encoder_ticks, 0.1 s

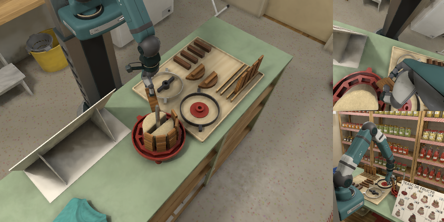R joints 1 33 111 35 -157, 539 -32 161, 56 -25 -79, -72 33 -61, 8, tips 18 31 107, 18 62 107, 6 45 63. Torso joints 697. Base. Camera 1064 -397 992, -43 36 -83, 65 76 0
2055,2426,3316,2444,267,8,18,31,107,18,62,107,6,45,63,697,0,0,2048

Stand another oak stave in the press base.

2058,2436,3308,2441,263,0,18,35,105,18,59,106,6,44,63,697,0,0,2048
